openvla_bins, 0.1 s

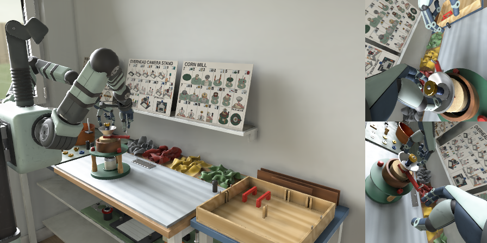R -256 27 1401, 1 97 25, 2 -25 97, 39, tips 13 13 105, 20 65 106, 5 65 105, -8 34 55. L -374 11 1534, 1 97 25, -98 5 -18, 29, tips 13 -10 104, 12 -68 106, 5 -36 62, -8 -34 55. Base. Camera 657, -1 -97 -25

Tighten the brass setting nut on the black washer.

128 128 128 128 128 128 124 128 128 128 128 128 128 128 128 128 128 128 128 128 128 128 128 128 128 90 128 127 128 128 130 128 128 128 128 128 128 128 128 128 128
